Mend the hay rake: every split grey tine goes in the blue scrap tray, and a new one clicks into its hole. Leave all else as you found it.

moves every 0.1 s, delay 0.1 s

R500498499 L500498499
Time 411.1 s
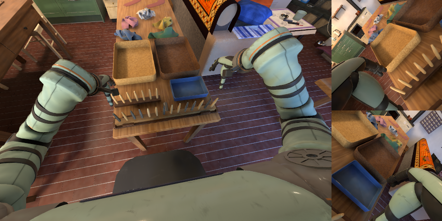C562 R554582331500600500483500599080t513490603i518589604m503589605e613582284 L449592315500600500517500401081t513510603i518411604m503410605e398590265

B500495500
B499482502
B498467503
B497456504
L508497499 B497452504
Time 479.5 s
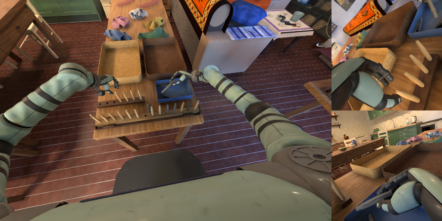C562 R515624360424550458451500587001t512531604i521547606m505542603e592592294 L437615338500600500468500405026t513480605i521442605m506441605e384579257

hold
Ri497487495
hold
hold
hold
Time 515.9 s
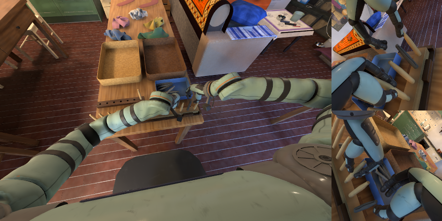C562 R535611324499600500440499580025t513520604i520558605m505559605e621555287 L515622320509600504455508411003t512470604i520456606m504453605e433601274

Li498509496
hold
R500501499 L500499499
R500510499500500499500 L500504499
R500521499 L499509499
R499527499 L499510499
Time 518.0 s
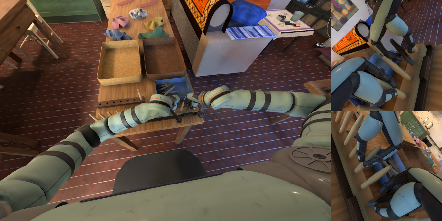C562 R535627323500600500439500580017t513524604i520553605m505555605e619566285 L515626320509600504455508411001t512469604i519458605m504452605e433602273

Rt500503500i500495500m500496500 Li498509496m500512494
Rt500503500i500495500m500496500
Rt500504500i500496500m500496500
Ri500500499m500496500 Li497507497m500513493
Rt500504500m500495500 Lt503481492m501514492
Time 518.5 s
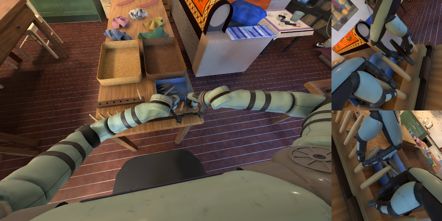C562 R535627323500600500439500580008t513528604i520548606m505549605e619566285 L516626320509600504455508411000t512469604i519461604m504452605e433602273

Rt500499500m501497500 L499498499
R500501499t500507498i499493499m500497498 L499502499
R500502499t501513495i498490497m500495496 L498505499
R499498499t501515495i498489497m499493496 L498503499
R499495499i498491497 L498503500
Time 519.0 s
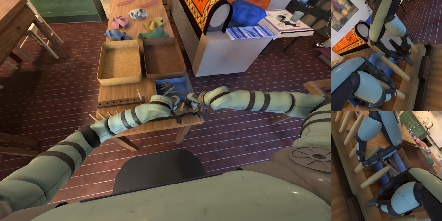C562 R535627324500600500439500580005t513530604i520548606m505548605e619566286 L516627320509600504455508411000t511469604i518460604m502453605e433602273

R499493500t502515494i498490496m499492496
R499491500t502517493i497489496
R499490499t502518492i497488495m500491495
R499489499t502517493 Lt503482493i499505498m503515492
R499488499
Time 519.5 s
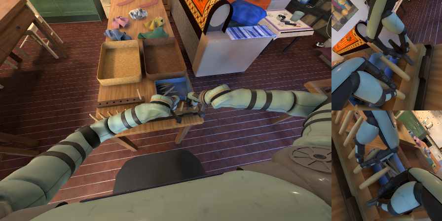C562 R535625324500600500439500580003t513532603i521547606m504548605e619565286 L516627320509600504455508411000t512468603i518461604m502453605e432602273

R500490499t501513495i497490496m500492496
R499490499t501510496i497492496m500493496
R499490499
R499493500i498492497 Lt501482493
Rm500494497
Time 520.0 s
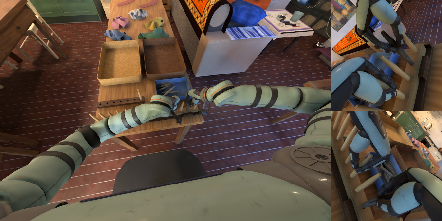C562 R535620324500600500439500580003t513531604i520547605m505547605e620562287 L516627320509600504455508411000t512468604i519461604m501453605e433602273

R500499499
hold
hold
Lt500482492i499504498m502516491
R499498500
Lm502514492
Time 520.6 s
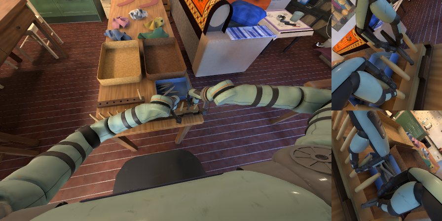C562 R536620324500600500439500580003t513531604i521547605m505548605e620561287 L515627320508600505455508411000t512468604i519460604m504452605e433602273

R499499500 Lt499483493m499514493
hold
Li500503499m502517490
hold
R498495504499501502500t500510497 L499501499t499491497i499502499m501510495
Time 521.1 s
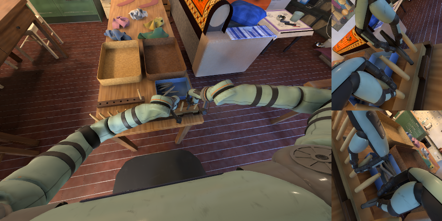C562 R535620324500600500439500580003t513531604i521547605m505548605e620561287 L515627320509600504455508411000t511468603i519461604m503452605e433602273

R495489513497501505500t500508497i498493497m500495497 L500500499t499499500i499501500m496501500
R492489522494501509500t500508498i498494498m500495498e495491509 L500498499t499500500i499500500m496500500
R489493529492502513500t501508498 L499497499t499501500i500499500m498499500
R487497531492503514500 L498488500t500501499i500499499m499498499
R485500529492503515500t501510497 L498474500499499500500t500502499i500495500m500497499e502492509
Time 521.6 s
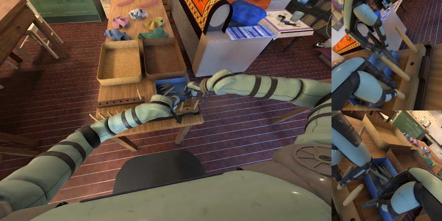C562 R531617335485598490442500581004t512530604i521546605m505548605e616560291 L516626320508600504455507411003t511470604i519460605m501450606e433602273

R485503527491503515500t501511496i498493497m500494497 L495464501t500509500i500483499m501491499e500483517
R486505526491503515500 L490460503500499501500t501509501i502478499m503490500e496480519
R486506526492503515500 L478469509499498502500i501478496m503494501
R486506526492503515500 L464487515499498502500i500485498m503499501
R486506526491503515500t502511496 L455498520499498502500i500498501m502501500
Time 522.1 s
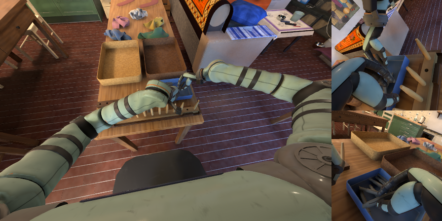C562 R523619348460588476446499584003t512531604i520546605m505547605e610565296 L510610322507600503457506410025t512478604i520441604m503440605e430595279

R485507525491502514500 L452502522499498502500i500505502
R485507525492502514500 L452503522499498503500i500506502
R486507526492503515500 L453503521499498503500
R487507523492503514500 L454503521499498502500
R488506518493503511500 L454503521499498502500
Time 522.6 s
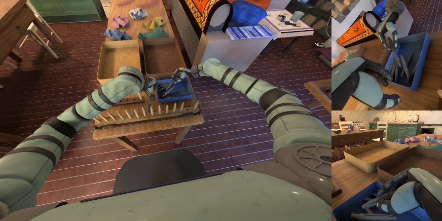C562 R514623364435566463450500587003t513531604i520546605m505547605e593582301 L483612335502600501460502408026t512480604i520441605m505441605e410590275

R491504512495502508500 L460503518500498502500
L470504513500498501500
L482503507500499501500
Rt501509497i498494498m500495498 L493500502
Rt501507498i498495498m500496498
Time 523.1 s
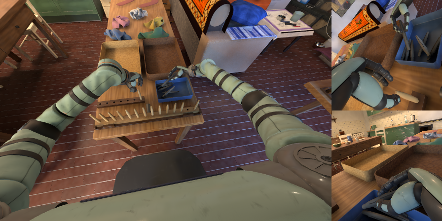C562 R511624368428557460452500588003t513531604i520546605m505547605e587585302 L467614342500600500463500407026t512480604i520441605m505441605e404588272

L500499499
Rt501507498
hold
hold
hold
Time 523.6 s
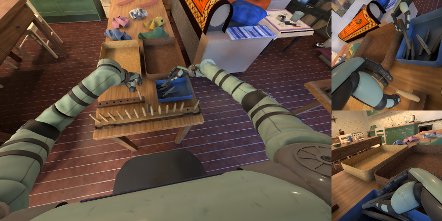C562 R511625368428557461452500588004t513530604i520546605m505547605e587585302 L466614343500600500463500407026t512480604i520441605m505441605e404588272

R500498498 L501499499
hold
Rt501509497
hold
R500499499 L500500499
R499506499t501510497i499494498 L499510499
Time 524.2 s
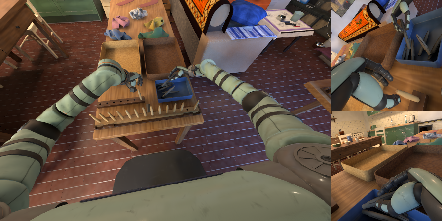C562 R511625368428557461452500588004t513530604i520547605m505548605e587585302 L466615343500600500463500407026t512480604i520441605m505441605e404588272

R499514498m500495498 L499521499
R499516498 L500526499
R500515498 L500527499
R500512499 L499521498
R500508499 L499513498
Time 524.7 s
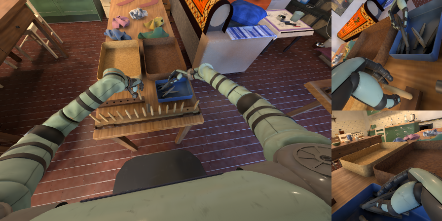C562 R511632368428557460452500588004t513531604i520546605m504548605e583588301 L466626343500600500463500407026t512480604i520441605m505441605e406593269

R500503498 L500506499
hold
hold
hold
Rt500505499i499497499m500497499 Lt501496500i500505500m500505500
Rt500500499i500499500m500499500
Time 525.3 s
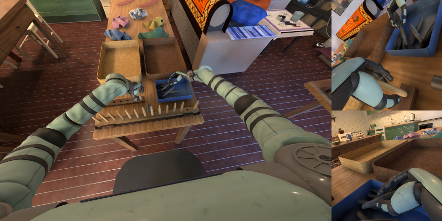C562 R511634368428557461452500588004t513531604i520546605m504548605e582589301 L466630343500600500463500407026t512480604i520441605m505441605e406595268

Rt500499500i500501500m500501500 Lt500496500i500505500m500505500
Rt500499500i500502500m500502500 Lt500496500i500505500m500505500
Rt500498500i500503500m500503500 Lt500496500i500505500m500505500
Rt500498500i500503500m500503500 Lt500496500i500505500m500505500
Rt500492500i500510500m500508500 Lt500496500i500505500m500505500
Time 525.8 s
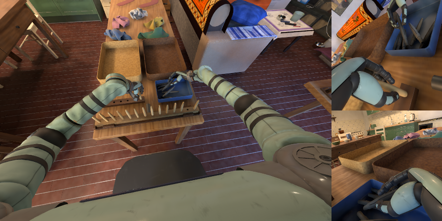C562 R511634368428557461452500588009t512528604i521549606m504550605e582589301 L466630343500600500463500407012t513474604i520449605m505449605e406595268

Lt500496500i500505500m500505500
Rm501505500 Lt500499500i500502500m500501500
Ri499502500m501502500 Lt501493497i499503498m500502498
Lt501487495i498505497m500505496
Lt502484494i498507497m500507496
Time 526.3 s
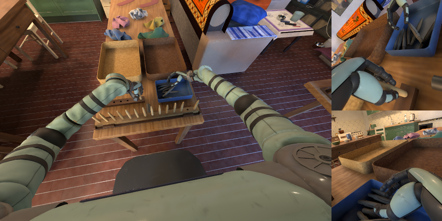C562 R511634368428557461452500588025t512521604i520558606m505558605e582589301 L466630343500600500463500407007t513472605i520453606m505452606e406595268

R501490499502499498500 L500490499t501486495
R502476497505499493500 L500476499
R509468493507499489500 L506469497500501500500m499507497
R520469487508498487500 L517469495500502500500
R528472482508497486500e539465495 L531478493501502499500t501489496m499506497
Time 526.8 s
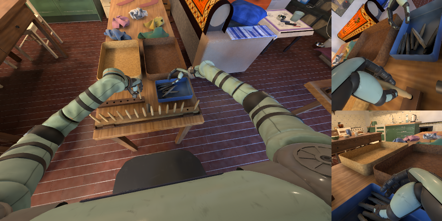C562 R515625366436569465451499587025t512520604i520558606m505558605e595580301 L468621342500600500462500407005t513470604i520452605m505453605e407591272

R532476480509497486500e538463492 L544490490501502499500t501491497i499506498m500504498
R533478479509497486500e534465489 L551497489501502500500
R532479479508497485500 L552499489501503500500
R532479479508498485500 L552498488
R532479479509498485500 L552499487500502499500t501489496i498507497m499505497
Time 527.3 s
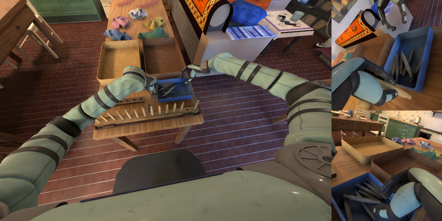C562 R530615357457587475447498585025t512520604i520558606m505558605e611564296 L490617338500600502458502409005t513470604i520452605m505453605e419592278

R532480479509497485500 L552499488501503499500t501487496i498508497m499506497
R533483480508497485500 L550500489501503499500t501487495
R533488480508497485500 L550499489501502499500
R532492480508498485500 L551498488501502499500
R529496481508498487500 L544499485501502499500
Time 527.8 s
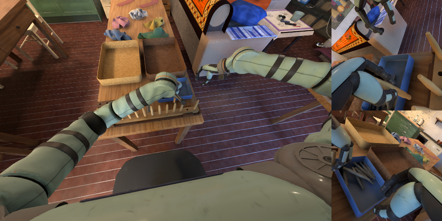C562 R550607347483598490443499582025t512520604i520558606m505558605e623547284 L519618333501600502455502411004t513469604i520452605m505453604e442593282

R524500484506498489500 L531500479501502499500e521498499
R515501489504499493500 L517500479501502499500e507496502
R506499495 L506500484e500496503
L501499490e498497502
R499498499500500499500
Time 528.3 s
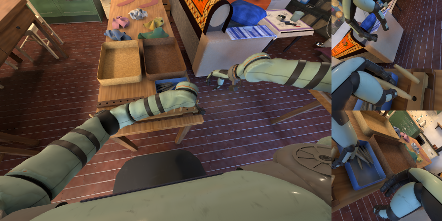C562 R561607341499600500441499581025t512520604i520558606m505558605e627539276 L535618324502600504452504412004t513469603i520452605m505453604e451591283

hold
hold
L499505498502500498500
L499511498503500496500
R499499499 L498509499
